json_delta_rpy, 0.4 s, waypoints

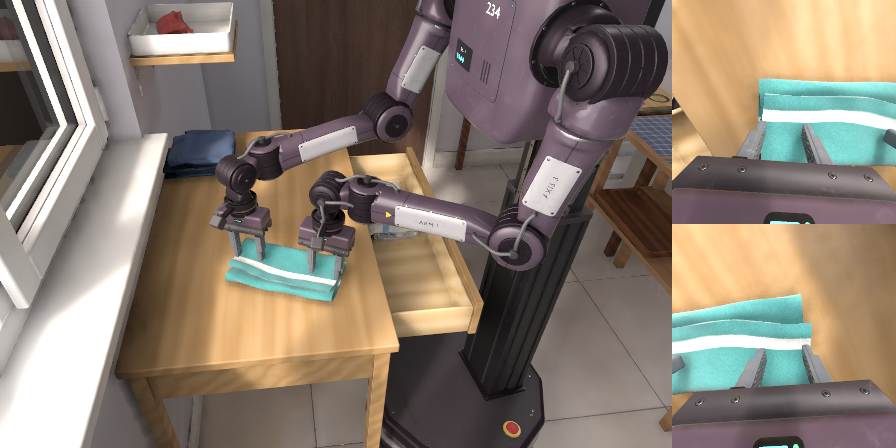R 548 -131 794, -2 7 -100, 83 -56 -5, 48. L 396 -30 795, 7 2 -100, 83 -55 5, 48. Base. Camera 588 738 1577, -21 -74 -64, -96 27 0

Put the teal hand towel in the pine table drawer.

{"right": {"position": {"x": 0.0, "y": 0.0, "z": -6.0}, "rotation": {"roll": 0.0, "pitch": -0.1, "yaw": -0.1}}, "left": {"position": {"x": 0.0, "y": 0.0, "z": -6.0}, "rotation": {"roll": -0.1, "pitch": -0.1, "yaw": 0.0}}, "base": {"forward": -0.1, "left": -1.2, "turn_left": 0.0}}
